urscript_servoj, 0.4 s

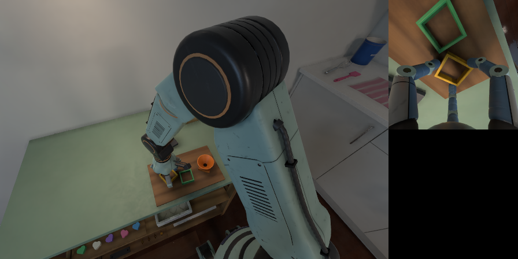R joints -24 24 122 -7 28 -82, 357 171 28, 0 0 -100, -38 92 0, 62, tips 0 -37 146, 35 19 146, -36 18 146. Torso joints 280. Base. Camera 44 181 667, 60 -25 -76, -38 -92 0
servoj([-0.4272, 0.4168, 2.1218, -0.1240, 0.4854, -1.4289])
rq_move(144)
set_thumb([0.000, -0.037, 0.146])
set_index([0.035, 0.019, 0.146])
set_middle([-0.036, 0.018, 0.146])
set_torso([0.280])
set_base([0.000, 0.000, 0.0000])

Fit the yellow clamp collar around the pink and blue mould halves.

servoj([-0.4280, 0.4026, 2.1216, -0.1210, 0.4996, -1.4315])
rq_move(173)
set_thumb([0.000, -0.034, 0.145])
set_index([0.026, 0.015, 0.145])
set_middle([-0.026, 0.016, 0.145])
set_base([0.000, 0.000, 0.0003])
